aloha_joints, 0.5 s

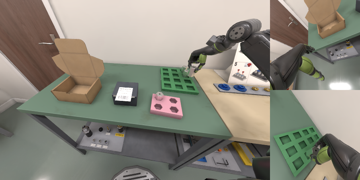R joints 98 68 -69 87 86 -82 8, 523 -403 984, 0 -1 -100, 98 19 0, 15, tips 15 25 124, 15 65 125, 6 45 63, -10 42 56, -22 42 51. L joints -16 77 73 125 95 -110 24, 281 423 1004, 0 0 -100, -100 0 0, 96, tips 15 12 123, 21 -106 124, 4 -106 125, -13 -107 122, -28 -104 102. Torso joints 256. Base. Head -8 41. Camera 104 -11 1233, 74 -10 -66, -14 -99 0
[-0.276, 1.345, 1.271, 2.184, 1.655, -1.924, 0.424, 1.00, 0.015, 0.012, 0.123, 0.021, -0.106, 0.124, 0.004, -0.106, 0.125, -0.013, -0.107, 0.122, -0.028, -0.104, 0.102, 1.714, 1.188, -1.212, 1.521, 1.501, -1.424, 0.142, 0.16, 0.015, 0.025, 0.124, 0.015, 0.065, 0.125, 0.006, 0.045, 0.063, -0.010, 0.042, 0.056, -0.022, 0.042, 0.051, 0.256, 0.000, 0.000, 0.000, -0.136, 0.720]

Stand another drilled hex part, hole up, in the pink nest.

[-0.275, 1.347, 1.272, 2.182, 1.657, -1.924, 0.425, 1.00, 0.015, 0.012, 0.123, 0.021, -0.106, 0.124, 0.004, -0.106, 0.125, -0.013, -0.107, 0.122, -0.028, -0.104, 0.102, 1.760, 1.275, -1.196, 1.881, 1.682, -1.449, 0.200, 0.00, 0.018, 0.054, 0.114, 0.020, 0.038, 0.114, 0.006, 0.045, 0.063, -0.011, 0.042, 0.057, -0.022, 0.042, 0.051, 0.255, 0.000, 0.000, 0.000, -0.136, 0.720]
